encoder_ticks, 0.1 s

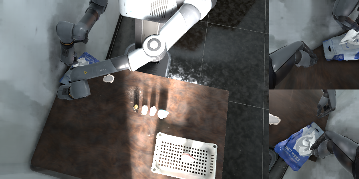R joints -22 17 4 142 13 -102 13, 336 -344 50, -31 -1 -95, 94 -17 -30, 0, tips 14 42 123, 24 52 125, 6 49 126, -13 48 121. L joints 82 -11 -76 40 98 -45 -27, 524 -308 41, -6 -3 -100, -10 99 -2, 0, tips 16 -46 122, 24 -52 125, 6 -46 124, -14 -43 56. Torso joints 614. Camera 762 92 1019, -33 -8 -94, -23 97 0
1803,2246,2096,3668,2197,886,2194,0,14,42,123,24,52,125,6,49,126,-13,48,121,2977,1918,1182,2498,3167,1531,1745,0,16,-46,122,24,-52,125,6,-46,124,-14,-43,56,614

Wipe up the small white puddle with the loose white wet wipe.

1804,2246,2095,3668,2196,885,2195,0,22,76,105,22,28,114,6,37,119,-13,48,121,2980,1900,1195,2461,3173,1523,1721,0,22,-78,104,22,-32,116,6,-31,114,-13,-43,56,614
